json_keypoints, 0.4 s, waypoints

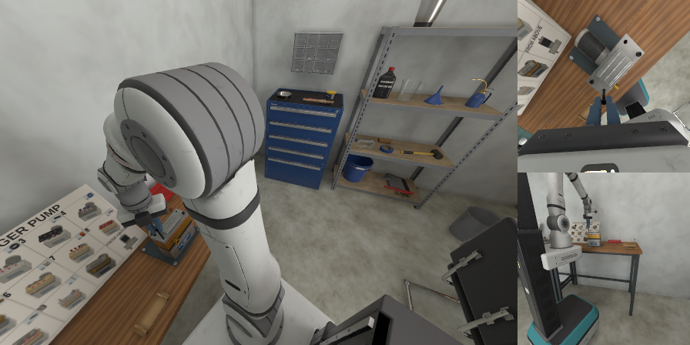R 423 54 1003, 0 1 -100, -41 -91 -1, 9. Base. Head -51 40. Camera -22 84 1496, 48 -59 -64, -77 -63 0
{"arm": {"points": [423.5, 52.6, 1123.2, 429.4, 67.2, 1003.4, 417.5, 41.1, 1003.1]}, "base": [0.0, 0.0, 0.000], "head": [-0.886, 0.701]}

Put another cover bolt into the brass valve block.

{"arm": {"points": [423.4, 53.2, 1111.2, 427.5, 63.8, 991.3, 419.2, 45.6, 991.1]}, "base": [-0.1, 0.1, 0.000]}
